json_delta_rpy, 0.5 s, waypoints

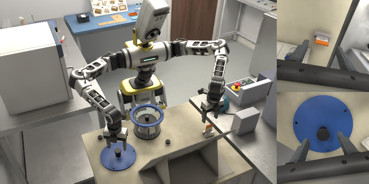R 504 -333 72, 0 0 -100, 53 85 0, 70. L 530 180 116, 0 0 -100, -8 100 0, 68. Base. Camera 1375 -502 1061, -76 26 -59, 34 94 -3

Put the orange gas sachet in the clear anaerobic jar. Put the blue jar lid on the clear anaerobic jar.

{"right": {"position": {"x": 0.4, "y": 0.7, "z": -45.5}, "rotation": {"roll": 0.0, "pitch": 0.1, "yaw": 0.0}}, "left": {"position": {"x": 0.7, "y": -2.7, "z": -37.3}, "rotation": {"roll": 0.0, "pitch": 0.0, "yaw": -0.1}}}
